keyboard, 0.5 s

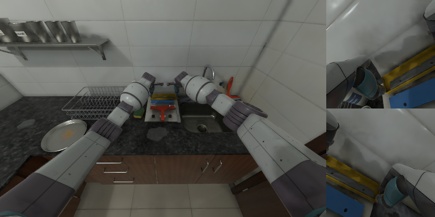R 124 569 836, 5 100 8, 2 -8 100, 2, tips 22 43 153, 24 75 155, 9 54 91. L -110 569 826, -7 99 7, 12 8 -99, 0, tips 22 -43 153, 24 -72 155, 8 -54 93. Base. Head 0 42. Camera 645, 0 67 74, 100 0 0

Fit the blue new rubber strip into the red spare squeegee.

R> a6 f7 s54 e2 l1 x2 index 0 -3 0 middle -1 1 2 L> a13 f7 s43 e3 l1 thumb 1 -2 0 middle 0 0 2
